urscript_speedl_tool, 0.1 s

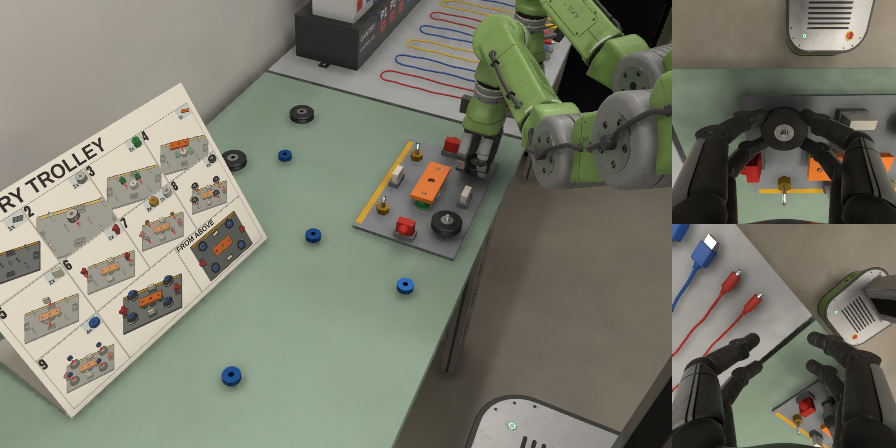R 367 701 1113, -1 100 0, 38 0 -92, 52, tips 19 -34 146, 18 34 146, -18 34 146, -18 -35 146. L 274 747 947, 0 100 0, -46 0 -89, 34, tips 19 25 146, 18 -25 146, -18 -25 145, -18 26 146. Base. Camera 785, 0 69 72, 100 0 0

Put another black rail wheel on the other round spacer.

speedl(in_tool([0.000, 0.000, 0.000, 0.00, 0.00, 0.00]), a=5) # right
rq_move(148) # right
set_thumb([0.000, 0.000, 0.000]) # right
set_index([0.000, 0.000, 0.000]) # right
set_middle([0.000, 0.000, 0.000]) # right
set_ring([0.000, 0.000, 0.000]) # right
speedl(in_tool([0.001, -0.003, 0.019, 0.00, 0.00, 0.00]), a=5) # left
rq_move(217) # left
set_thumb([0.000, 0.000, 0.000]) # left
set_index([0.000, 0.000, 0.000]) # left
set_middle([0.000, 0.000, 0.000]) # left
set_ring([0.000, 0.000, 0.000]) # left
set_base([0.000, 0.000, 0.00])
